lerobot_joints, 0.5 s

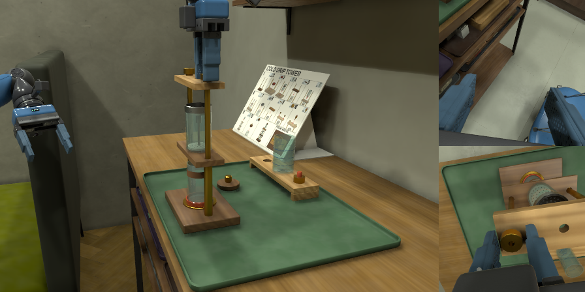R joints -13 72 34 0 -107 -168, 733 -64 312, -1 0 -100, -2 100 0, 33. L joints 30 -4 113 50 -107 100, 426 226 111, 30 -68 -67, -92 -40 0, 80. Torso joints 756. Base. Camera 519 -718 378, 33 90 -29, 94 -34 0
{"right_j1.pos": -13.2, "right_j2.pos": 71.8, "right_j3.pos": 34.4, "right_j4.pos": -0.1, "right_j5.pos": -106.6, "right_j6.pos": -168.2, "right_grip.pos": 35, "left_j1.pos": 30.2, "left_j2.pos": -4.3, "left_j3.pos": 112.7, "left_j4.pos": 50.4, "left_j5.pos": -106.9, "left_j6.pos": 99.8, "left_grip.pos": 85, "t1.pos": 756.1, "forward.pos": 0.0, "left.pos": 0.0, "turn_left.pos": 0.0}

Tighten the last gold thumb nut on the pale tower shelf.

{"right_j1.pos": -13.2, "right_j2.pos": 72.0, "right_j3.pos": 34.0, "right_j4.pos": -0.1, "right_j5.pos": -106.3, "right_j6.pos": -168.3, "right_grip.pos": 0, "left_j1.pos": 30.2, "left_j2.pos": -4.2, "left_j3.pos": 112.7, "left_j4.pos": 50.4, "left_j5.pos": -106.9, "left_j6.pos": 99.8, "left_grip.pos": 85, "t1.pos": 756.1, "forward.pos": 0.1, "left.pos": 0.0, "turn_left.pos": 0.0}
